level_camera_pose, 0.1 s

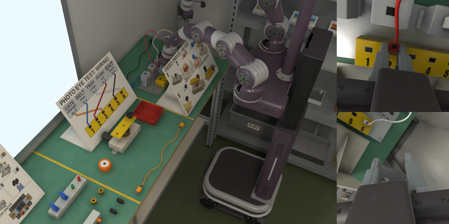R 98 1170 1771, -9 94 32, -33 -33 88, 40. L -16 1390 1614, -22 97 11, 46 0 89, 17. Base. Camera 1456, 1 73 68, 100 -1 0
R524792693491594532467467588040 L496847654478597511546500589017 B500500500

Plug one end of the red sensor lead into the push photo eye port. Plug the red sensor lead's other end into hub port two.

L498848652483598509546500589000
